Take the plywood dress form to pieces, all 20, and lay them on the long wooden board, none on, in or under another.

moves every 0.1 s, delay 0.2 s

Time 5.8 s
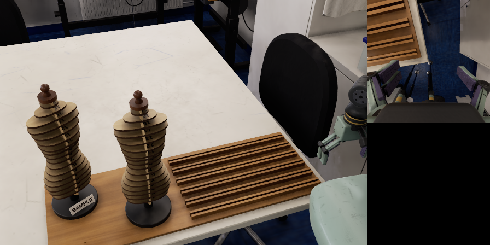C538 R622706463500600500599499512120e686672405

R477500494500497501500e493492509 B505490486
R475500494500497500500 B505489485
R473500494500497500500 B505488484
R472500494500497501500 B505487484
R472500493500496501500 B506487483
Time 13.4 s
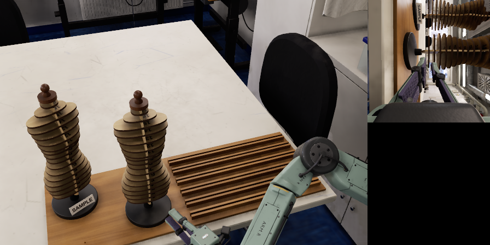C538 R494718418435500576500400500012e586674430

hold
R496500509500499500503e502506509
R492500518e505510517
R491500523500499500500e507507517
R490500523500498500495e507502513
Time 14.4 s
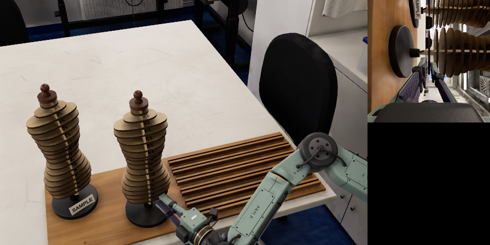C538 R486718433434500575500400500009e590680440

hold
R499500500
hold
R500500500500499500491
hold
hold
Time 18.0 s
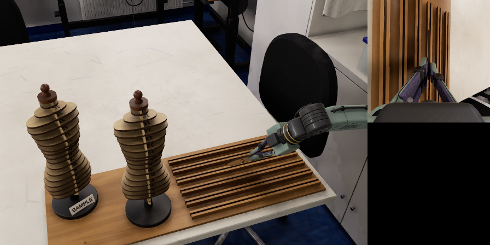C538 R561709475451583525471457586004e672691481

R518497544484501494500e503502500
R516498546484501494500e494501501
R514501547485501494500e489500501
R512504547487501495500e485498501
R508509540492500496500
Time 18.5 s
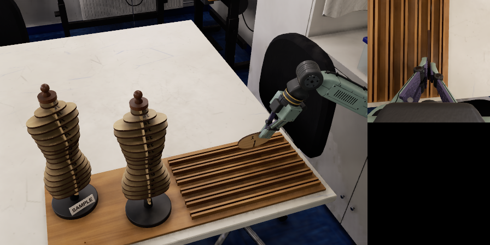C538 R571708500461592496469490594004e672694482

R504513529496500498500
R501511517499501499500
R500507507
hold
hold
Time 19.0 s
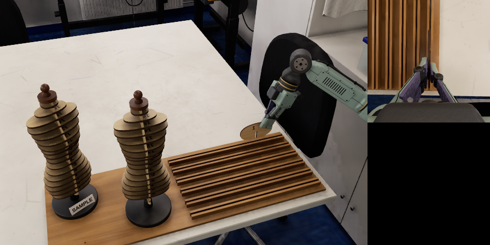C538 R573713514464593488469500595004e667695482

hold
R501503499500501500500
R502507498500502500500
R502509498
R501509501
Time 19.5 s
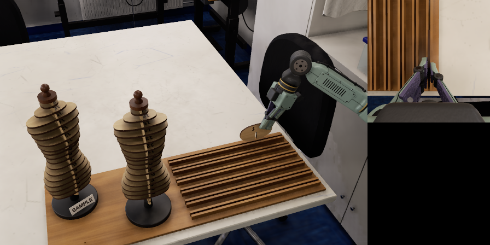C538 R574715513464593489471500596004e668696482

R498505507
R496504512
R497505507
R499506502
R500510499
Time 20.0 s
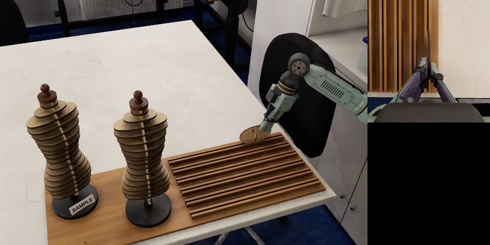C538 R573717515464593487470502595005e666697483

R501511499
R501507499e506501500
hold
hold
hold
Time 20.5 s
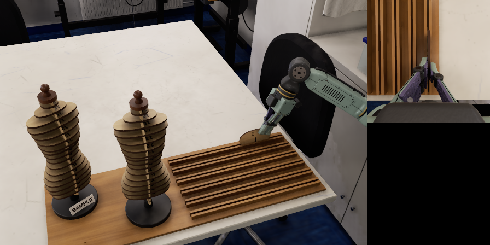C538 R573720514463592489470500596004e669699483

R500502501500500499514
R500502501500500499506
hold
R499499499501500500500
R502493500
R506484502
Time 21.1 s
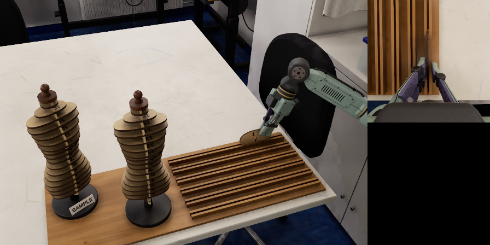C538 R573721515464593489470500596012e669699483

R501478494502500501500
R487478479505500502500
R475484467509500503500e499489499
R470492463514500504500e501492499
R469497463517499506500
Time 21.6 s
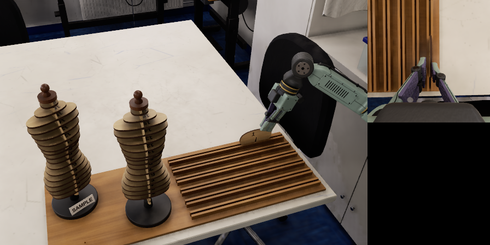C538 R570711509462592494471494595012e669694482

R468499463518499507500
R468500464518500507500
R468501464517499506500
R469501464517499506500e482486498
R470501464518499507500
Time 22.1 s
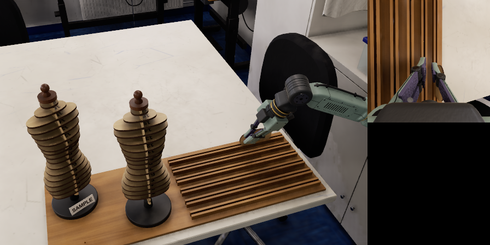C538 R553710489453585524473460587012e664691482

R469501463518499507500
R470502465517500506500
R470502464518500506500
R470502462518499507500
R470501462518499507500e454486484
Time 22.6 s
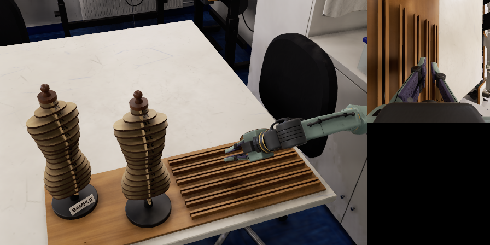C538 R536711469444566549478431568012e647683479

R471502464518500506500e452485480
R470502463518499506500
R470502462518499506500
R471502463518500506500
R470501462519500507500e449499464
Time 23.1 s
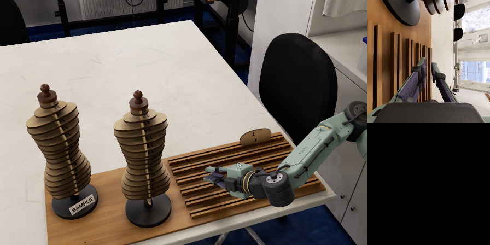C538 R519712449437539567487409540012e620678468

R469501462518499507500e453501461
R468502462518499506500e455505458
R469502470514500504500
R468502481509499503500
R475502493505499502500
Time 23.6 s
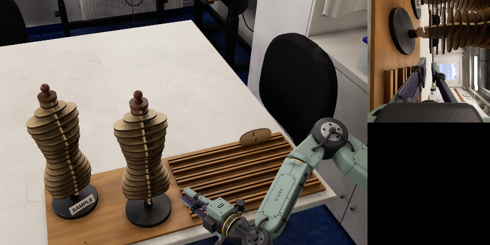C538 R500713427434504575499400504012e595680447

R488501500
R497501502
hold
R500500501
hold
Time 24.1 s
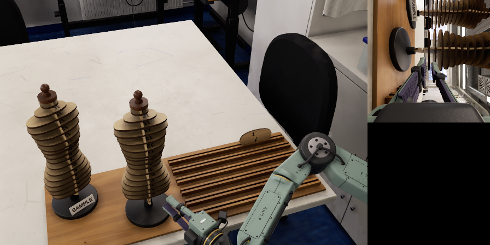C538 R493713425433500575500400500012e591682443

hold
R494500507500500500497
R488500513e500499500
R486500516
R486499515500500500506
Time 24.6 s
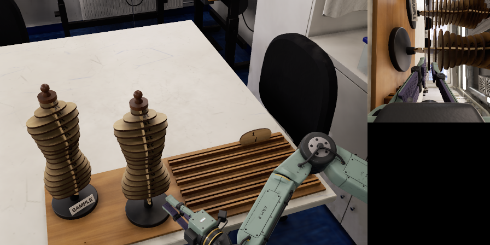C538 R491713427433500574500400500012e591682443

R487500514
R489500512
R495500507
R499500502
hold
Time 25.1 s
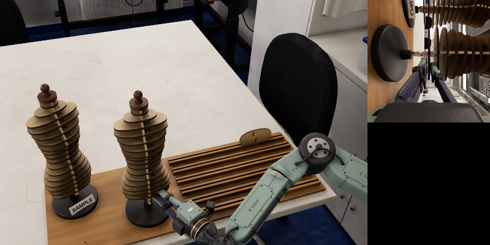C538 R484713435434500575500400500008e591684444

hold
hold
hold
R500500500500500500492
hold
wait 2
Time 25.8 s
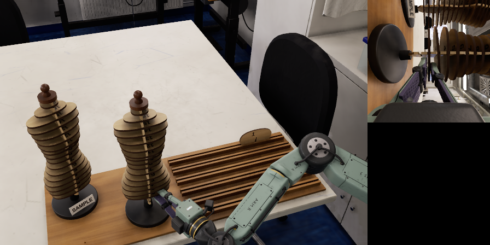C538 R484713435433500575500400500005e591684444

hold
hold
R502500495
R505500485
R509499475e494498490
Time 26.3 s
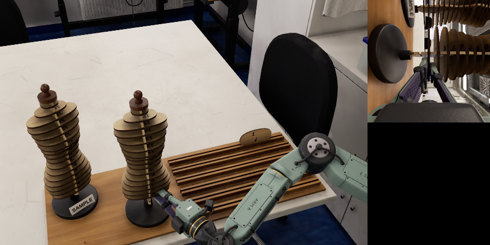C538 R484713435433500575500400500004e591684444

R512499468e492496486
R514500464e491497484
R514500462
R522499469498501499500
R535499486494501498500
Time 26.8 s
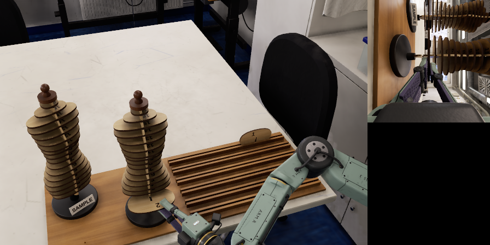C538 R490713419433500574500400500004e587683436

R543498504489500496500e519491526
R542497516485501495500e527491536
R538496524483501494500e531496538
R535497528482501494500e536499540
R532497531482501494500
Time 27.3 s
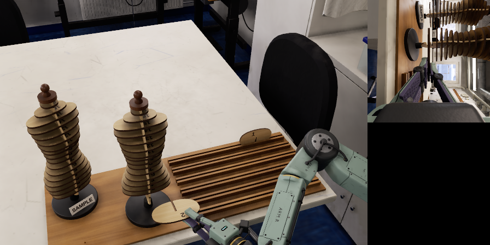C538 R510712417434518573494402519004e597680450

R530496534481501493500
R528495537481501493500
R525496538482501494500
R522496538482501494500e544514527
R519495540482501494500e543514523
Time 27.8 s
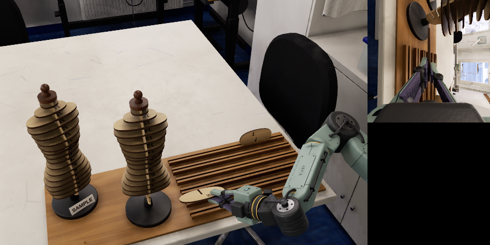C538 R527710434439550561483416551004e621685470

R517495540483501494500e538515518
R515496541483501494500e534515514
R512497542482501494500
R510497541482500494500
R509497543482500494500
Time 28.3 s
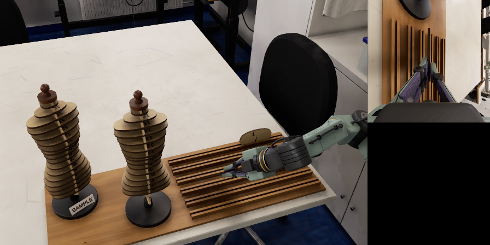C538 R537707456447574541475440577004e641693480

R507497542483501494500
R505498543483501494500
R503499544483501494500
R501501545483501494500
R498504545483501494500e484494495
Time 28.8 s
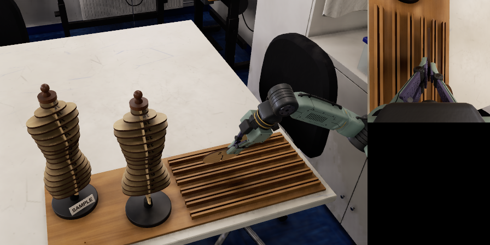C538 R541706480456589512471474592004e644698481

R497509542486501495500e481492495
R496515535492501498500e486498497
R497518522498501499500
R498516510
R498510506
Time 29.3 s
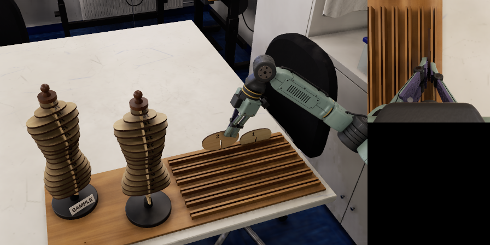C538 R540711501464592488470500595004e637697479

R497504510
R497505510
R498505504
R500507500
R501510498
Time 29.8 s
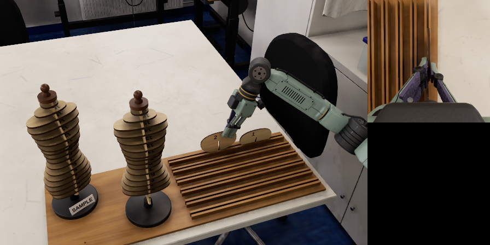C538 R539715505465593487470502595005e635698478

R501509498
hold
R500502500500500500500
hold
hold
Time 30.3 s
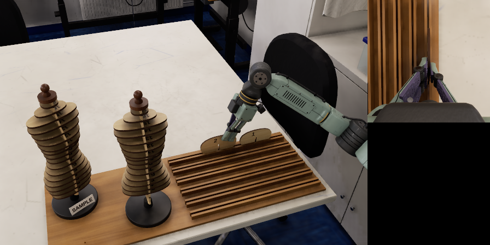C538 R540718504464593489471500596004e637700479

R500502500500500499514
R500502500500500499506
hold
hold
R502493501
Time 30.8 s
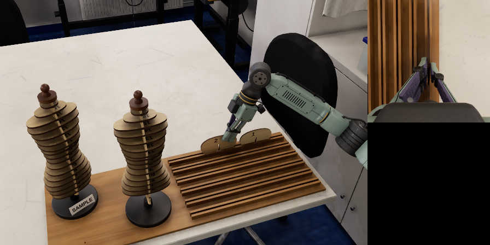C538 R540719504464593488470500595012e637701479

R505484502
R503478494503500501500
R495477479507500503500
R487482469511500504500e505492501
R483490466515500505500
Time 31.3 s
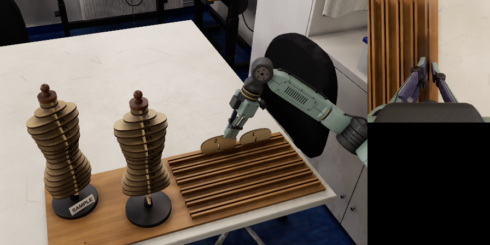C538 R541711502463593492470497595012e638697479

R483497468517499505500
R482499469517499506500
R482499469517500506500
R482500468517500506500
R482500468517499507500
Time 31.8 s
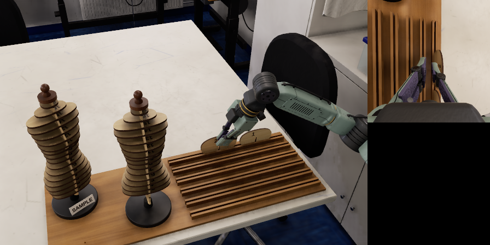C538 R531707484454587519472466590012e638696479

R483500469517499506500e491490496
R483501468518499506500
R483500468518499506500
R483501468517500506500
R483501468517500506500
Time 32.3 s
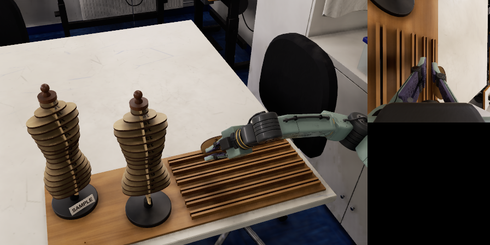C538 R520708465444568548477432570012e631691476

R483501468517499506500
R483501468517499506500
R483501468517500506500e470489480
R483501467518500506500e468489477
R484500467518499506500e468492475
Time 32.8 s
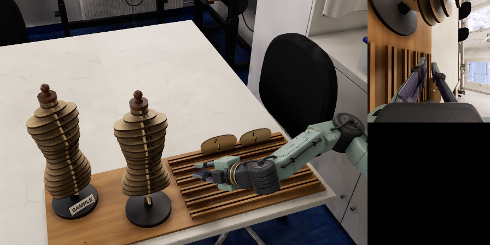C538 R512708449438545564485413547012e616686468

R484501467518499506500e468495473
R483501468517500506500e468496470
R482500468517500506500
R480500473515499505500
R477501481511499504500
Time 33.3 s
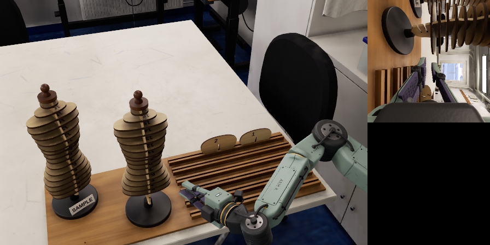C538 R502708432434514574495401515012e598684452

R480500492506500502500
R489500499
R496500502
R499500501500499500500
R500500500
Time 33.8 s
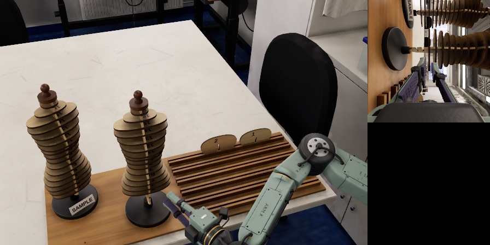C538 R493708425434500575500400500012e591686445

hold
hold
R495500506500500500497
R489499512
R485500516e501499501
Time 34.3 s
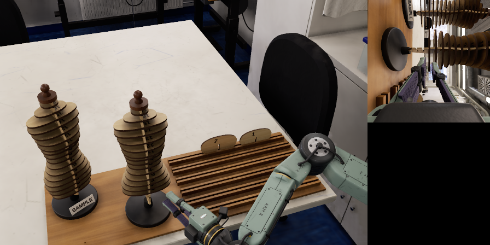C538 R492708426433500575500400500012e592686445

R485500516e500499500
R487500514
R490500512
R494500507
hold
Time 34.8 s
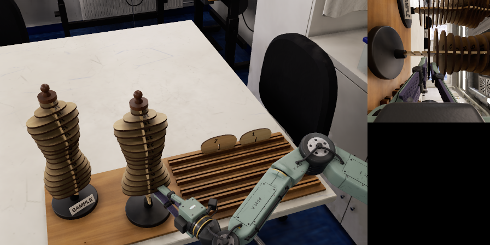C538 R485708434433500575500400500008e592686446

hold
R500500499500500500492
hold
hold
hold
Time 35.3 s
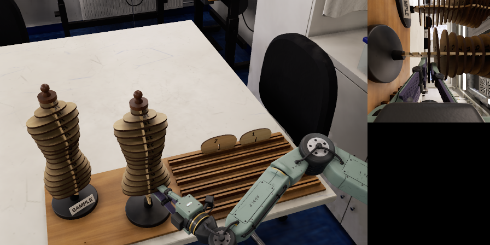C538 R484708434433500575500400500005e592686446

hold
hold
R501500499
R504500490
R508500479
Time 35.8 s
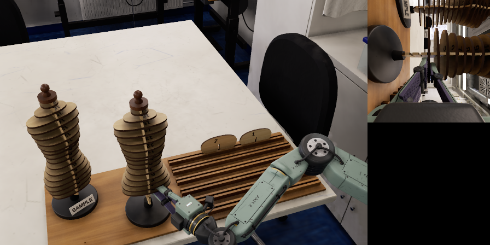C538 R484708434433500575500400500004e592686446

R512499469e492498488
R514499463e490497484
R516500459e489499482
R518500460e489501482
R527502474498500499500e497500495
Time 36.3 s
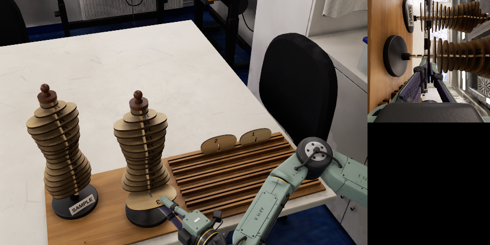C538 R491708417433500574500400500004e587686439

R537505492494501498500e508499513
R542504511489501497500e518498527
R543502523485501495500
R542501530483501494500
R541500534483501494500e542490542
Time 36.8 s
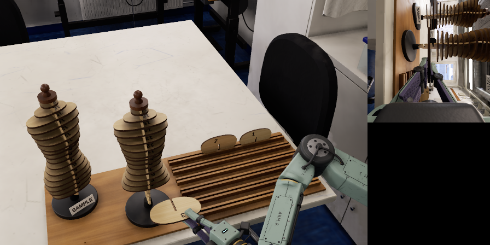C538 R510710414434515573495401515004e594685448

R539499536483501494500e549473536
R538498536483501494500e553483536
R537498537482501494500e555502537
R536498538482501494500e557513535
R535497538482501494500
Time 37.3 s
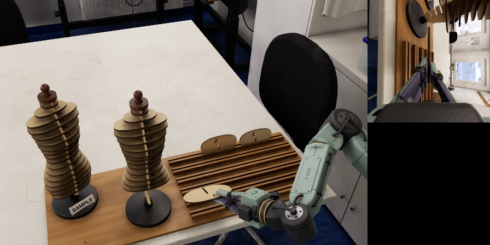C538 R532709433437545564485413546004e621681469

R535496539482501494500
R534496540483501494500
R533497539483501494500
R533497539483501494500
R533496540483501494500e545520506
